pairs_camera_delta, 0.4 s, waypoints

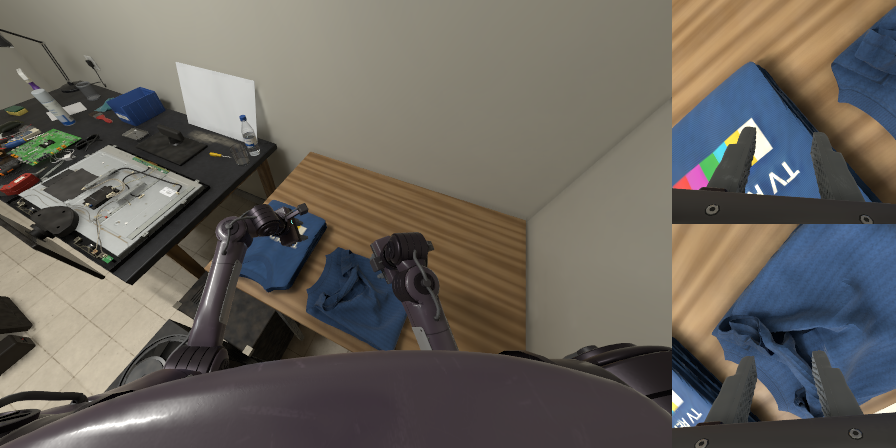R 124 126 663, -12 36 93, 37 88 -29, 44. L -118 23 768, 32 15 93, 35 90 -27, 44. Base. Head -5 54. Camera 802, 0 -59 -81

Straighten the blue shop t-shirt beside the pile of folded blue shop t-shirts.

R: position x=+3 y=-25 z=+55 rotation rx=-6.6 ry=-9.4 rz=-21.3 | L: position x=+7 y=+93 z=-46 rotation rx=-3.1 ry=-7.0 rz=-24.4 | base forward=+0 left=+0 turn_left=+0.0
